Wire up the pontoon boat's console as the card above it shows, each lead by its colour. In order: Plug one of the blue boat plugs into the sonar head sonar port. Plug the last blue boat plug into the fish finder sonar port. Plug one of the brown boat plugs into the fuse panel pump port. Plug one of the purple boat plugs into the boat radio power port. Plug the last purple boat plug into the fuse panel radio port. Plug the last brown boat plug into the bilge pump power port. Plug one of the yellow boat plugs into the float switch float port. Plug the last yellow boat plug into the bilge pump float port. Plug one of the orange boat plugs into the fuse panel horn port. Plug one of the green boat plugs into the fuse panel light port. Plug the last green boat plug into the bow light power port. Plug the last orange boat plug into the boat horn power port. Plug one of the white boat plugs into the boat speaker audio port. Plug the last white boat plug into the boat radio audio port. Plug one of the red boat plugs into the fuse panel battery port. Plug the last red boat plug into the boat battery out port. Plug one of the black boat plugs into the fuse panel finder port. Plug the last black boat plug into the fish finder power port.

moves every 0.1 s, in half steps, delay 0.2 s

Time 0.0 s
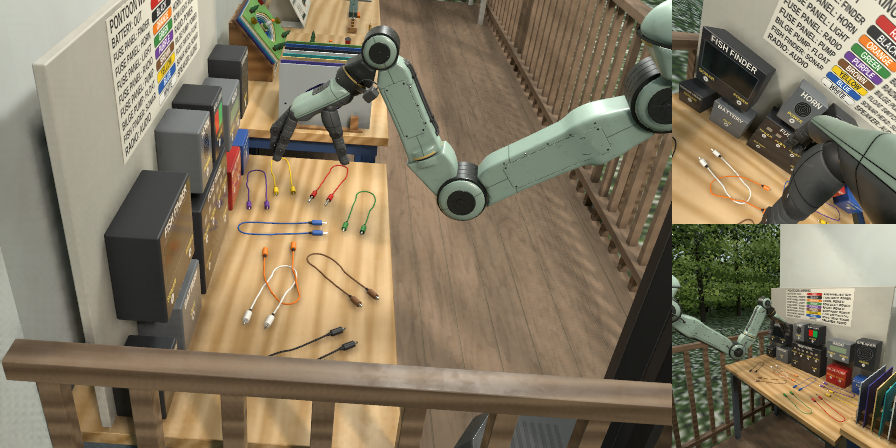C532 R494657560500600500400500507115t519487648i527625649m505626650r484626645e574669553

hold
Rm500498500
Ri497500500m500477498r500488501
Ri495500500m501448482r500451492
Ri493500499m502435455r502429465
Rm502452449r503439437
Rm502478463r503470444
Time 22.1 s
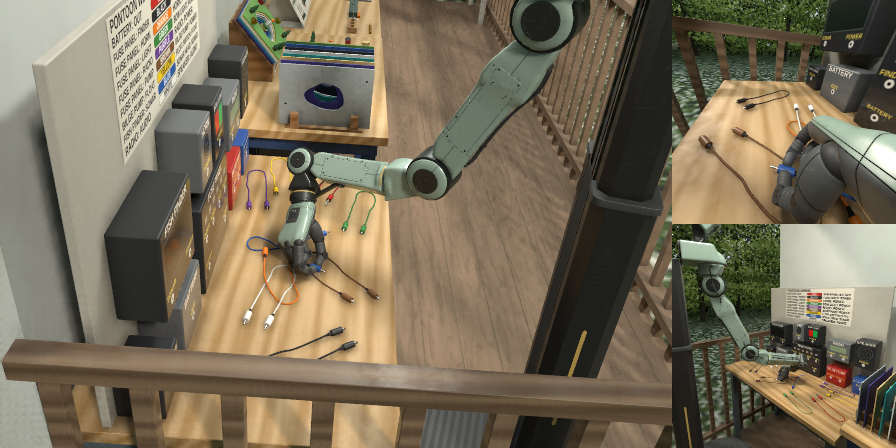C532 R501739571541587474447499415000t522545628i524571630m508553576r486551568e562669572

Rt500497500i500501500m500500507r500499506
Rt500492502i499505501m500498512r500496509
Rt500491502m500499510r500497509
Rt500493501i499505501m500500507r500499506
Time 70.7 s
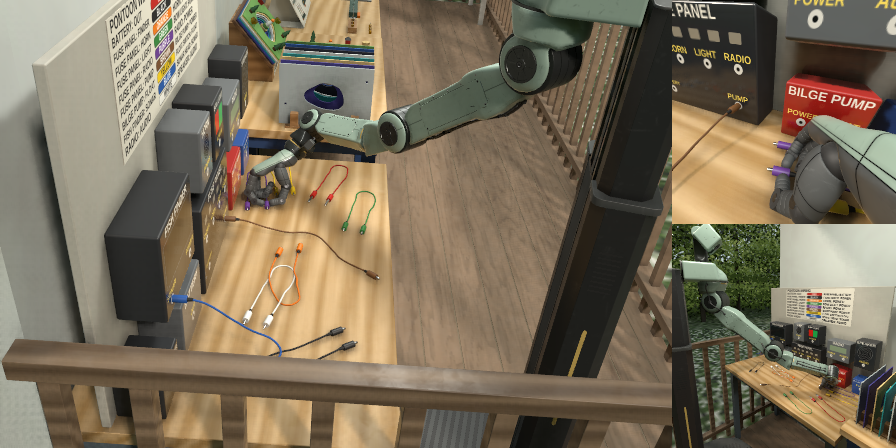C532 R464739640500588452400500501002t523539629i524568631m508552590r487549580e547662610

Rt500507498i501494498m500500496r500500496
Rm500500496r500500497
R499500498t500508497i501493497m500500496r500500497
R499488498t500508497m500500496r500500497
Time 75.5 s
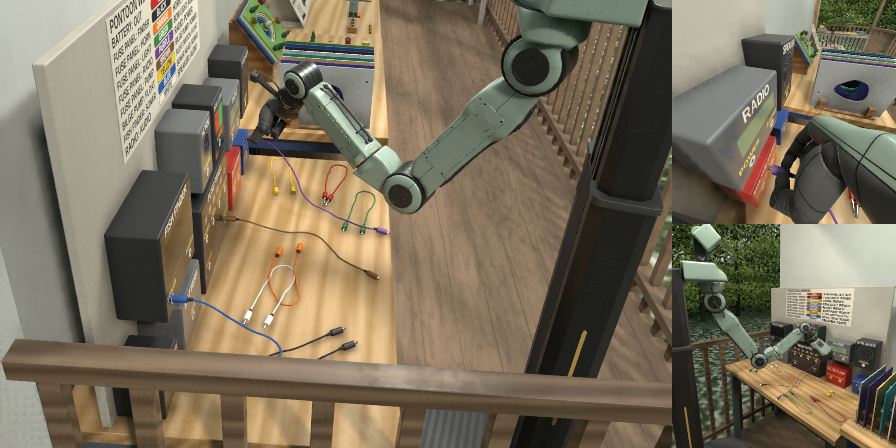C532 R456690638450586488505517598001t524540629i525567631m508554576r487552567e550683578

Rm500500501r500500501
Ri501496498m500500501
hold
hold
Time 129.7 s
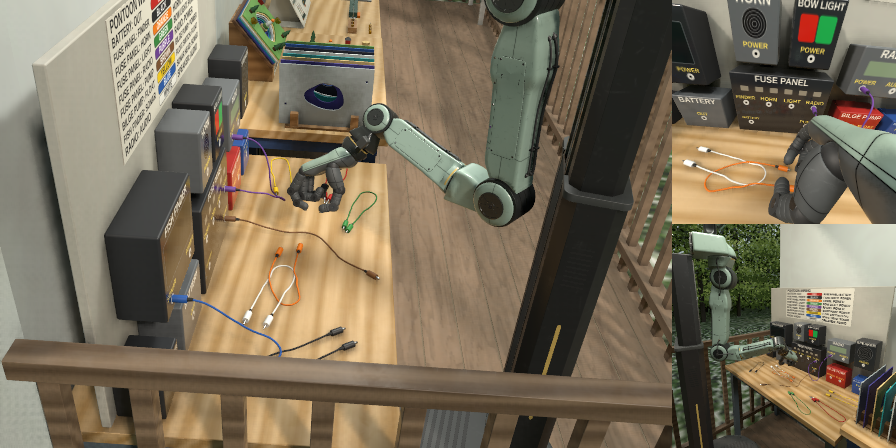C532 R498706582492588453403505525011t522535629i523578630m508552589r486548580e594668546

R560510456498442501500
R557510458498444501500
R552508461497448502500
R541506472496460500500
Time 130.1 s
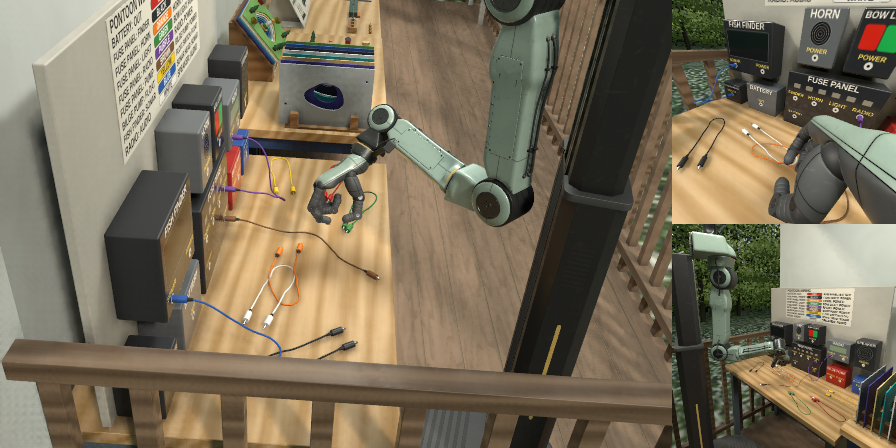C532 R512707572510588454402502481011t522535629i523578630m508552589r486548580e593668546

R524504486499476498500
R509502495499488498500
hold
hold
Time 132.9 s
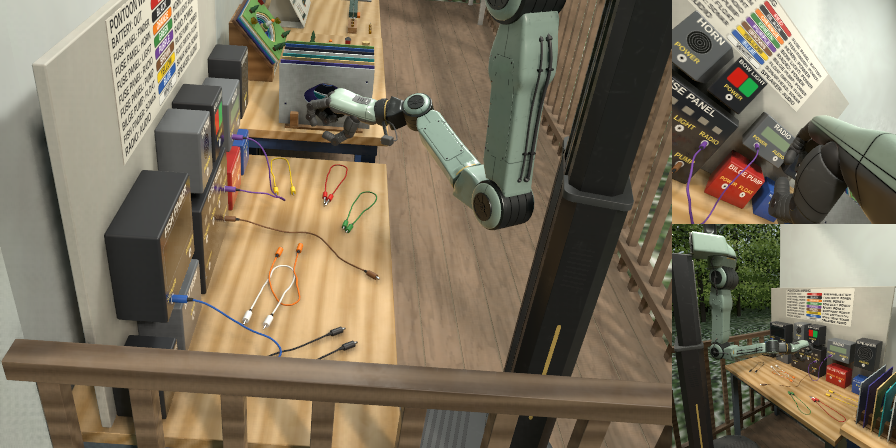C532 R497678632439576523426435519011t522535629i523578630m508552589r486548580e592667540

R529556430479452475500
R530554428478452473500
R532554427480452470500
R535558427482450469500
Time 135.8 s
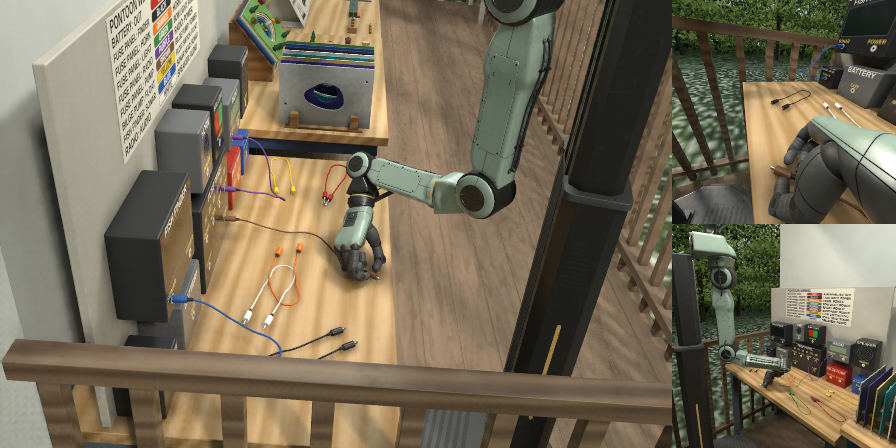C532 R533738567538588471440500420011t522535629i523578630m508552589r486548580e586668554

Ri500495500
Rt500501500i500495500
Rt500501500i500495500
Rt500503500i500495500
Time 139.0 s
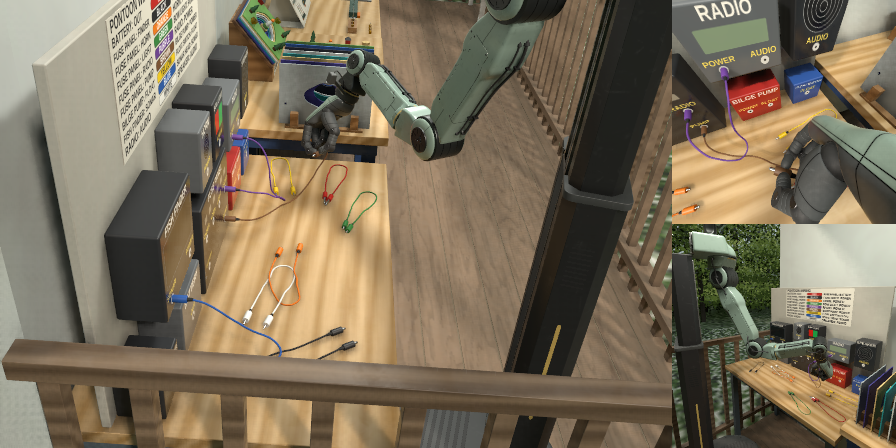C532 R498703649498579439432544559000t522542629i525568631m508554576r486552567e563657596

R422568452490556494500
R428570438490556494500
R428572438487556498500
R427570445488552500500
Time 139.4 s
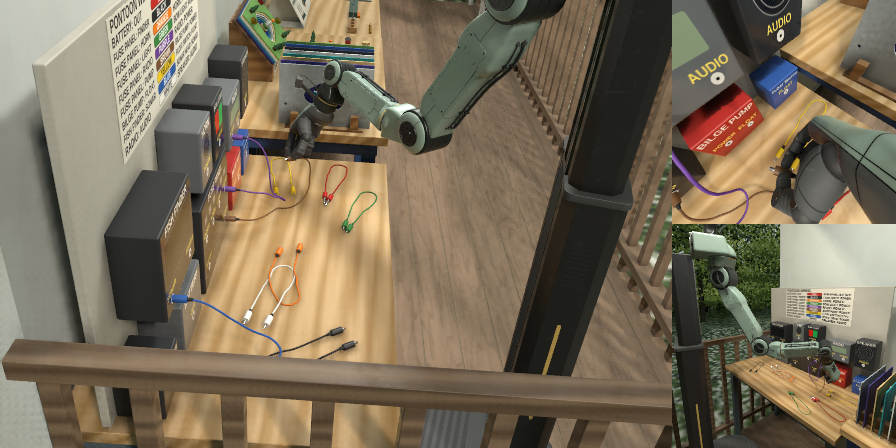C532 R478712652473573437469555577000t522542629i525568631m508554576r486552567e557656594

R433556462490540499500
R442538480494526501500
R463520491498514501500
R482510497500508500500
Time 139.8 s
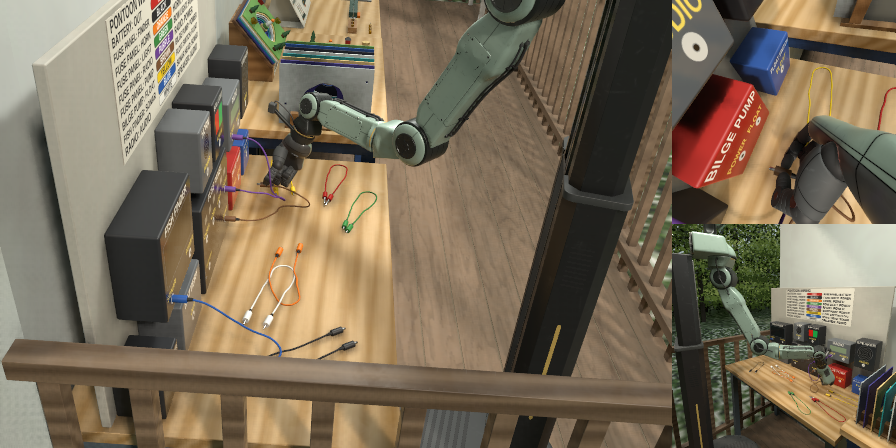C532 R462725641452568444500563577000t522542629i525568631m508554576r486552567e553657587

Rt501507497i501492495
R499502498t501504499i501495497
Rt501503499
Rr500499501
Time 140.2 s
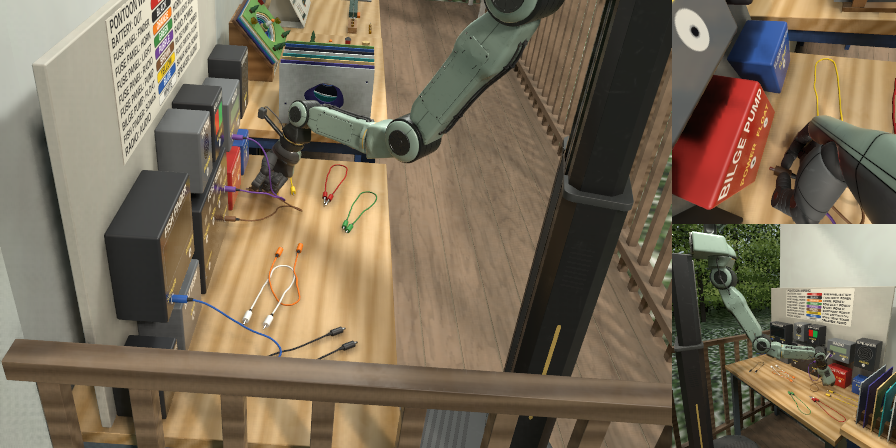C532 R456728640448567447505564576000t522542629i525568631m508554576r486552567e550656588

hold
R498500501
R489504501501496497500
R480506502499494494500t501504498
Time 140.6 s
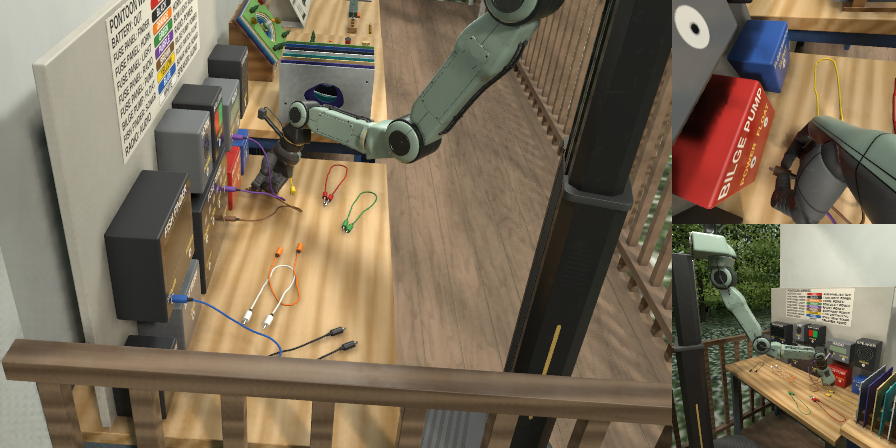C532 R456728640448567447505564577000t523541629i525567631m508554576r486551568e550656587

R477504504498494492500r500501500
R479502503501494493500t501505498
R484500500i501494496
R488500500t501506498
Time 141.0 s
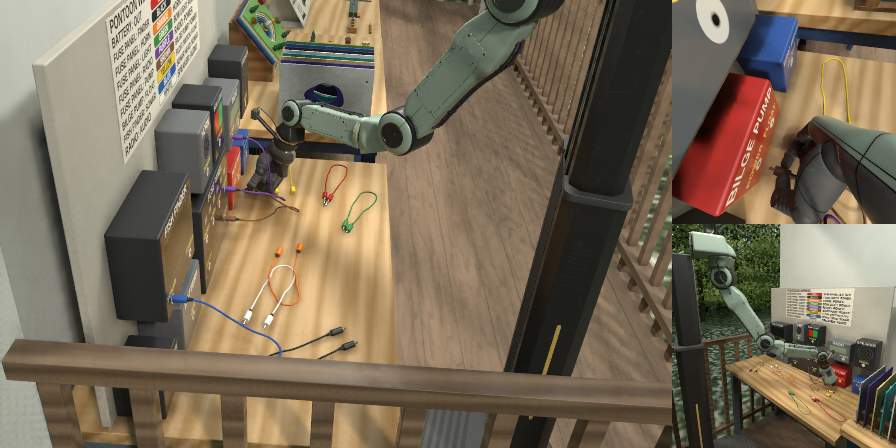C532 R453729640451568445505565576000t523541629i525567631m508554576r486551568e545652591

R493500499t501507498i501493496
R494498501
R492498502
R491500500
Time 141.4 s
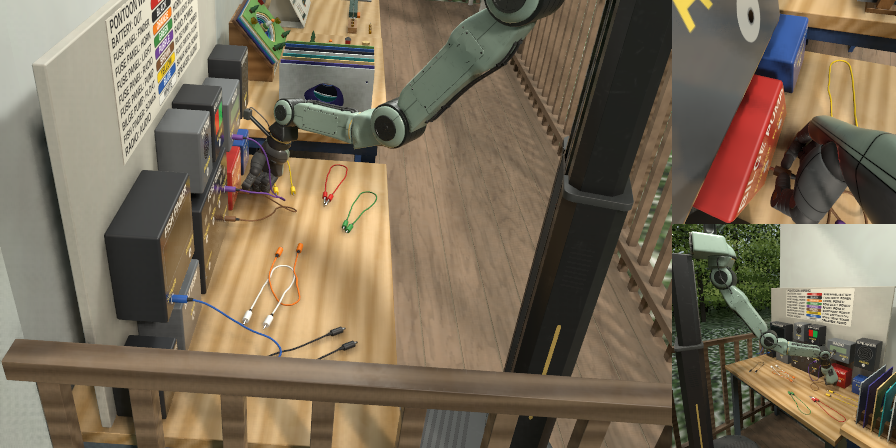C532 R450730641454569445505564577000t523541629i525567631m508554576r486552568e541650593

R491500500
R491500500t501507497
Rt501508496i501492495
Rt502509496i502491495
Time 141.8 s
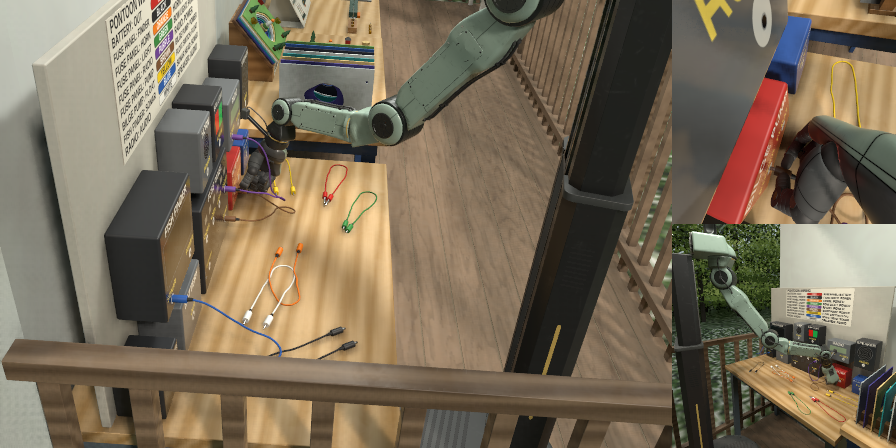C532 R448730641454570445505564577000t522541629i525567631m508554576r486552568e540649594

R496500500
hold
Ri500490494
Rt503511495i501488493
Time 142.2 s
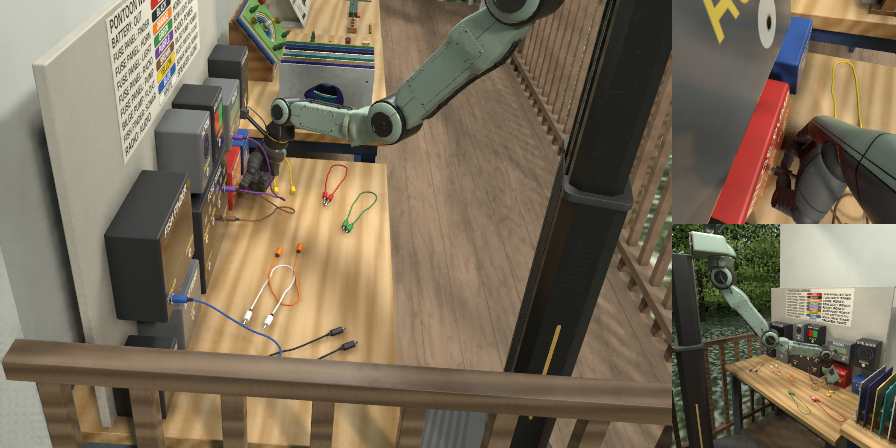C532 R448730641454570445505564577000t522541629i526567631m508554576r486552568e540648594

R497498499500502500500t504518491i503483489m500500501r500499500
R497498499500506500500t504520489i504481487
R494498501500506500500t504521489m500501500
R489498501500504500500m500500499
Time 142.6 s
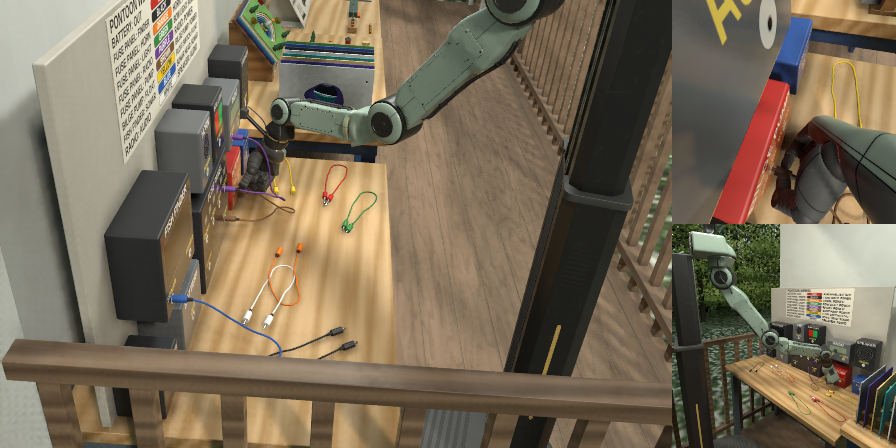C532 R448729641454569445505564577000t522541629i525567631m508554576r486552568e540649593

R485496502i504480487r500501500
R481496504
R480496505
R479498503
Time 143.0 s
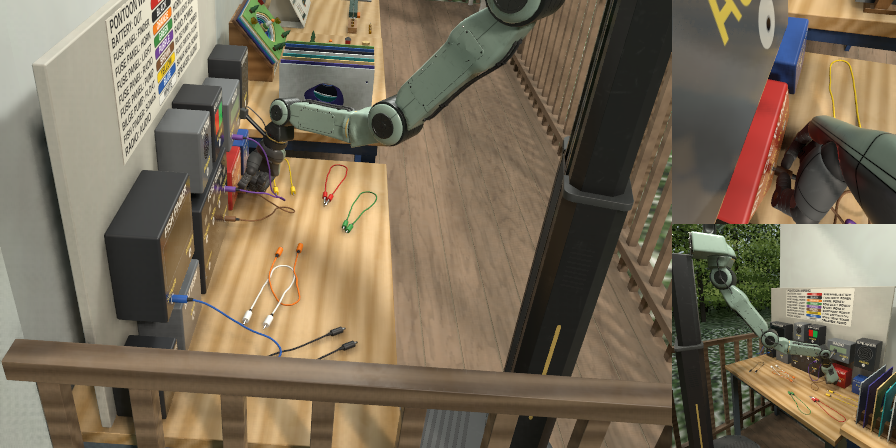C532 R447729641452570446508564576000t522542629i525567631m508554576r486551568e539649593

hold
hold
R491498500
R497498499t504515493i503484490
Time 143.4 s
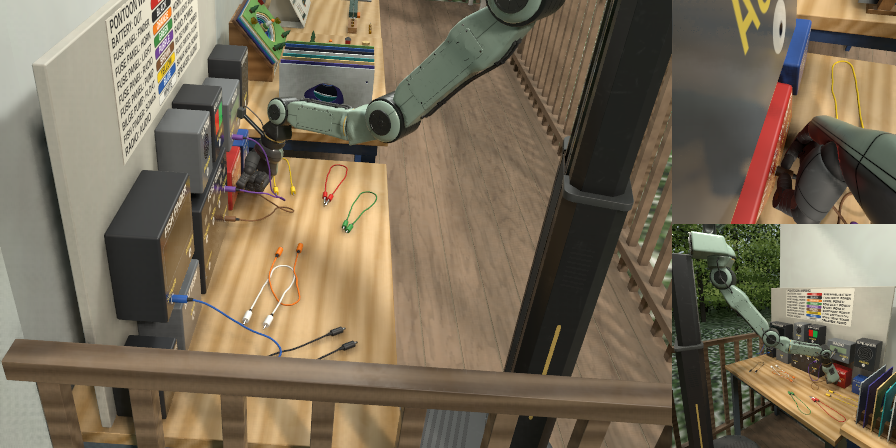C532 R446729641452570446508564576000t521542629i524567631m508554576r486552568e538648594

R498498501t501505498i501494497
Rt499500500i499500500
R496498500t499499500i499501500
Rt500498500
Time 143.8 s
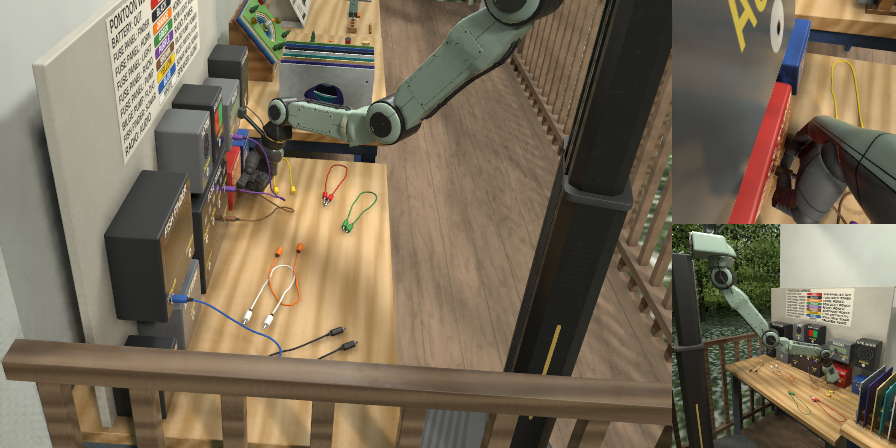C532 R446729641452570446508564576000t521542629i526567631m508554576r486552568e539648593

Ri500501500
Rt500496500i499503500
Rt501493500i499509499m500499504r500498503
Rt501493501i498511499m500499507r500497507
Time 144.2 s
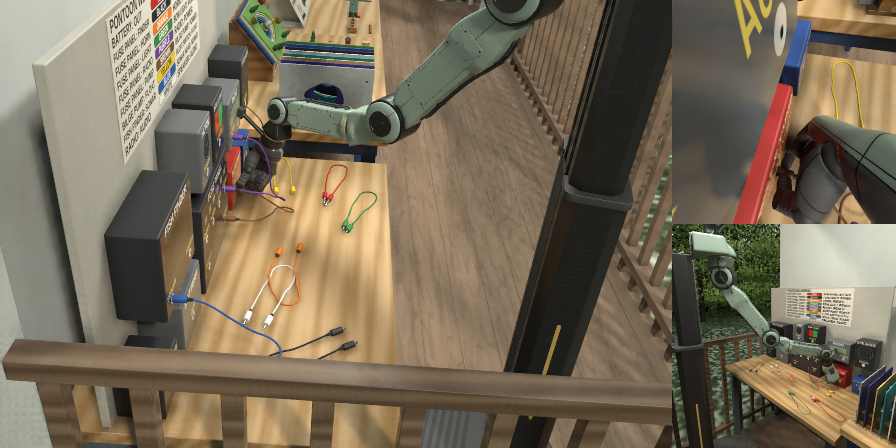C532 R446729641452570446508564576002t520540629i525569632m508554576r486552568e538648593

Rt501496500i499506499m500500507r500497508
R504498502t501500500m500500507r500498508
R526490508m500500507
R550480515500498500500i500499500r500500503
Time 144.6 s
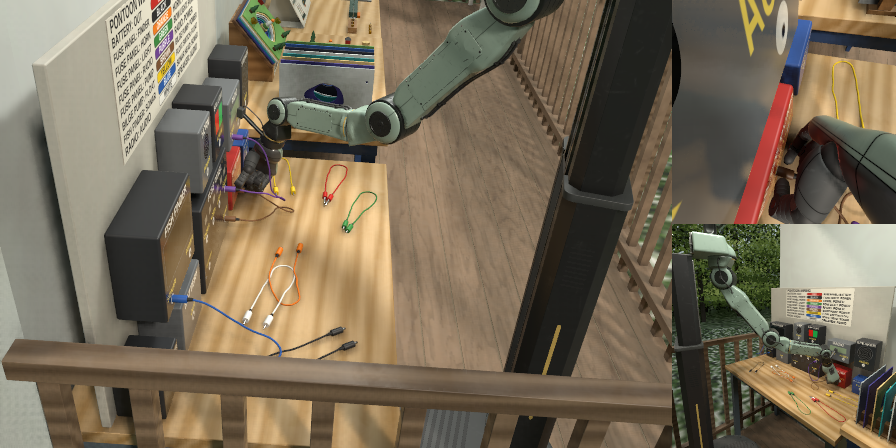C532 R445729641452570446507564576013t521534629i523578631m508553581r486549572e538648593

R558474520507484501500t500501500m500500504
R552468523514468501500r500500501
R545466527517454502500
R537464529520446503500
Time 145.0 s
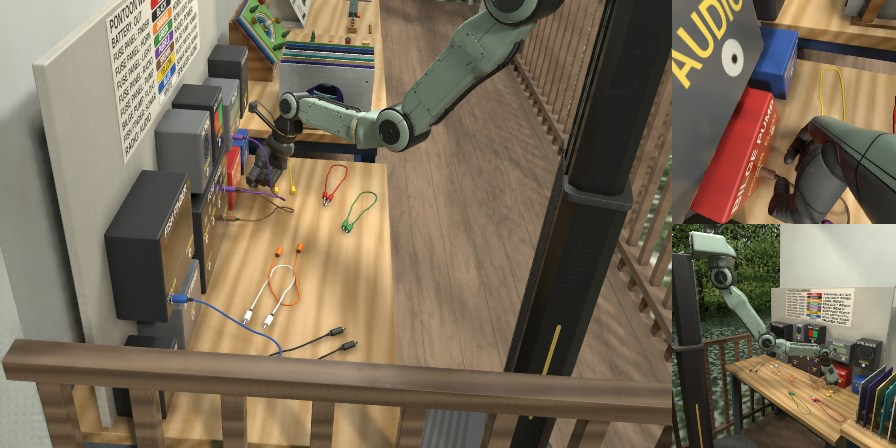C532 R454725644455571446504562578012t522534629i523578631m508553589r486548579e545652592

R534458531522444506500
R534456531521442509500
R531458535519442512500
R526458538518444515500
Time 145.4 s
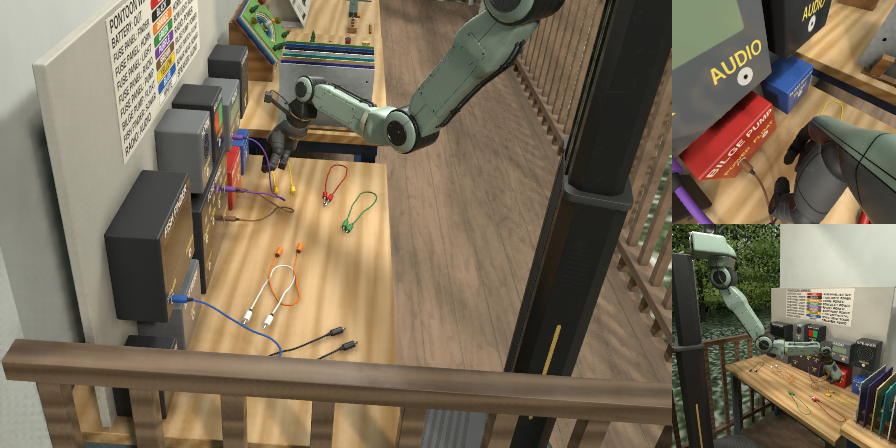C532 R464717650474579444470549582011t522535629i523578631m508553590r486548579e550653594

R524456537516444516500
R525456536513442518500
R525454536512442521500
R524456535509448520500
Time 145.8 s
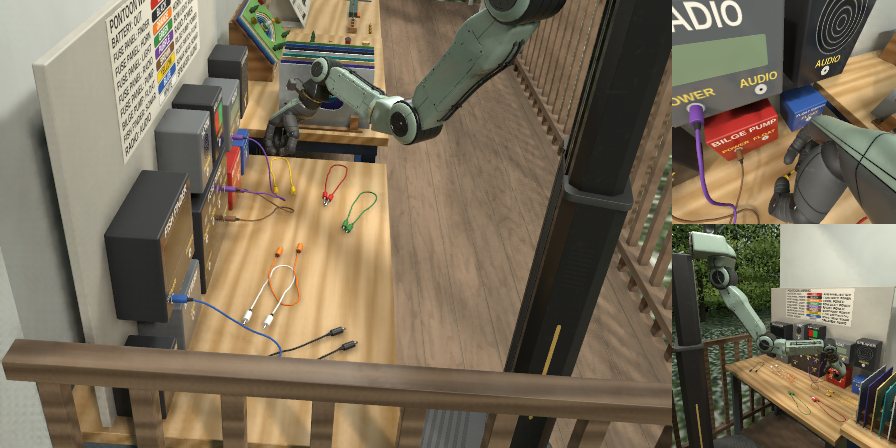C532 R471707658489585448432532566011t522535629i523578631m508553590r486548580e552651601

R515472522505468513500
hold
hold
hold
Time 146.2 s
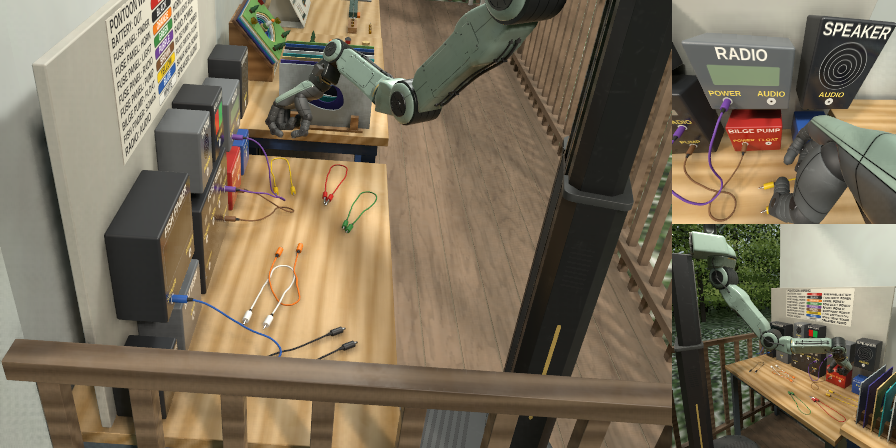C532 R476699665496588452410518540011t522535629i523578631m508553590r486548579e552644611

hold
R501508502e498506501
R501520502e498520501
R500534500e500534500
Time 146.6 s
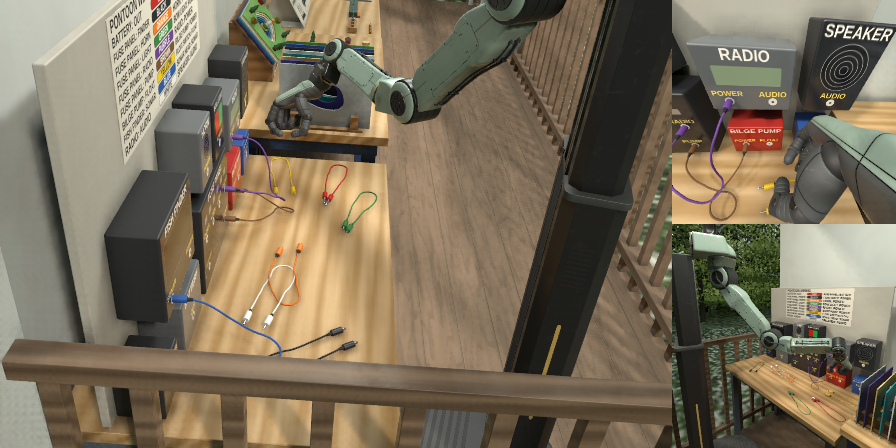C532 R476699665496588452409517539011t522535629i523578631m508553590r486548580e552644611

R499546498e500540500
R499548498e500540500
R500542500e500538500
R500536500e500538500
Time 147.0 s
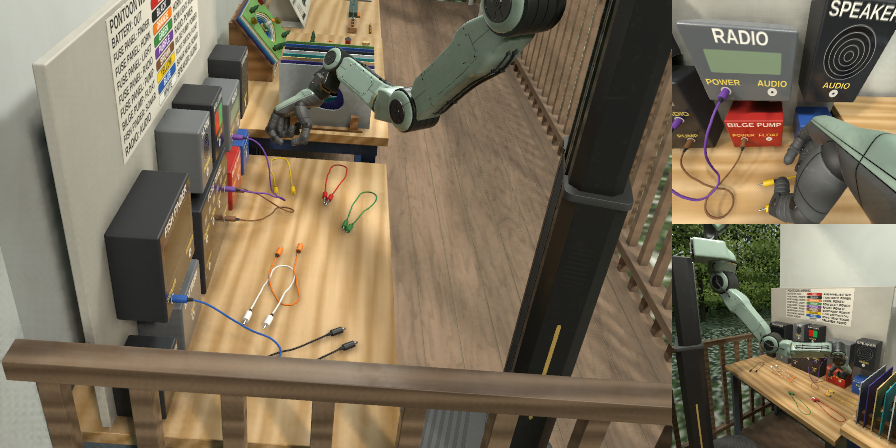C532 R476705665496587452409517539011t522535629i523578631m508553590r486548580e552650611

R500536500e500538500
R500538500e500538500
R500540500e500538500
R500536500e500538500
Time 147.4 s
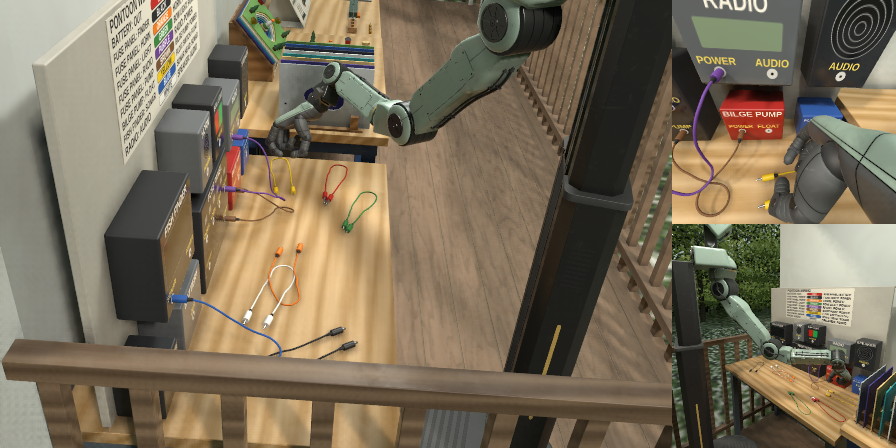C532 R476716665496587452409517539011t522535629i523578631m508553590r486548580e552659611

R502536499e500538500
R502536499e500538500
R500532500e500538500
R500520500e498534501
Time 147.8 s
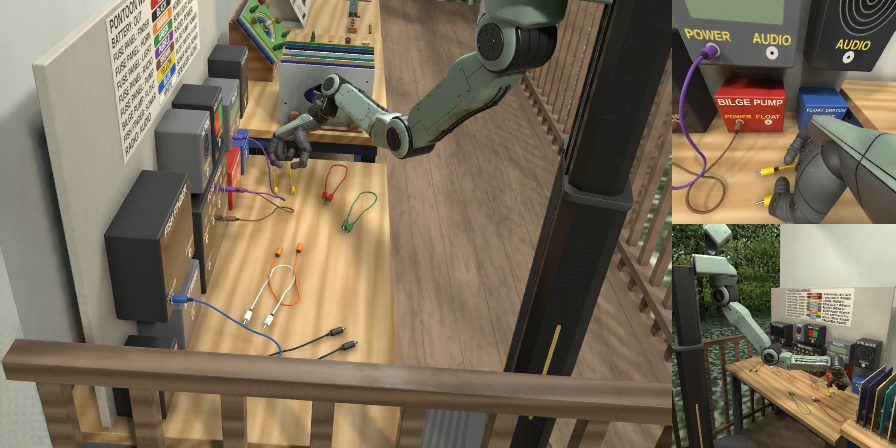C532 R476724665496587452409517539011t522535629i523578631m508553590r486548580e552668611

Re498518501
hold
hold
hold
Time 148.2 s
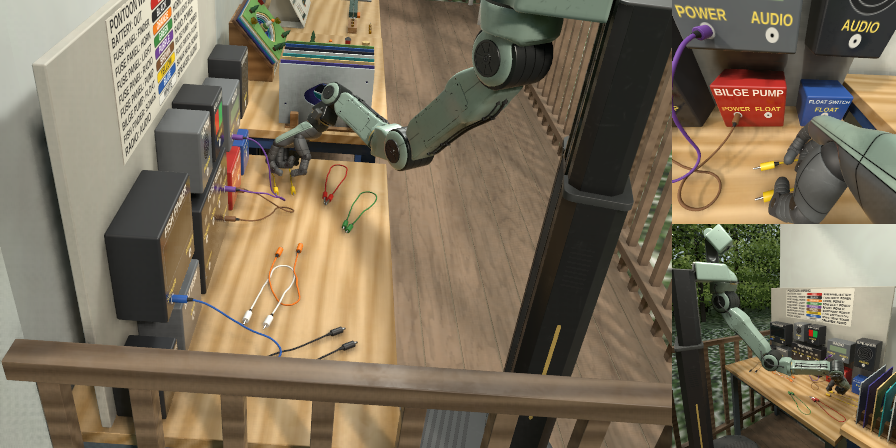C532 R476729665496587452409517539011t522535629i523578631m508553590r486548580e552674611

R504486507501482506500
R508472514502464515500
R511462519501460518500
R515466519500460516500
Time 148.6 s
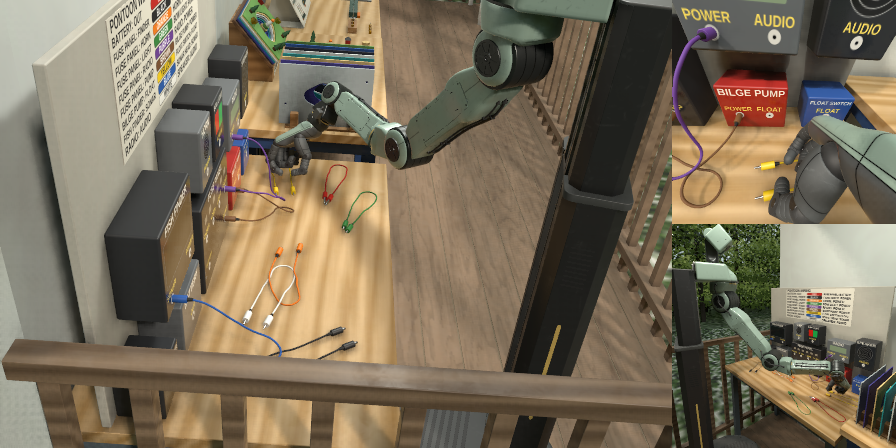C532 R477728666497588452407515534011t522535629i523578631m508553590r486548580e552673613

R513484518499468514500
R510506513499476510500
R506510506499486505500
R502504503499494503500
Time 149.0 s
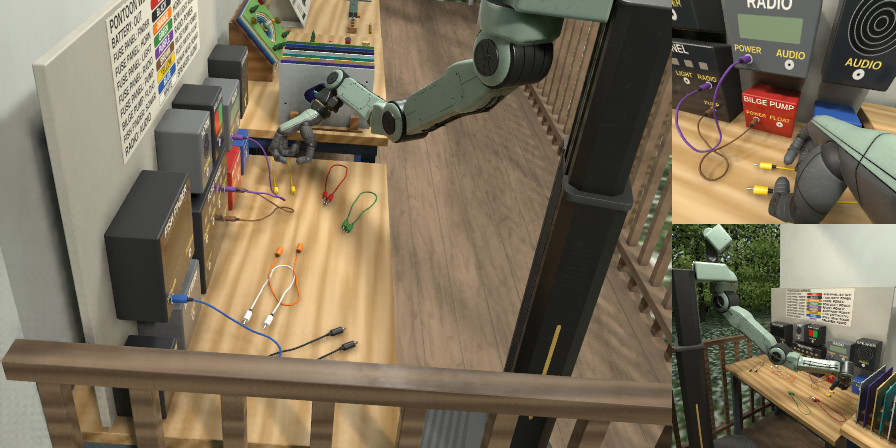C532 R479721670499588452400502506011t522535629i523578631m508553590r486548580e549661625

R501502502
hold
hold
R501524486502500499500
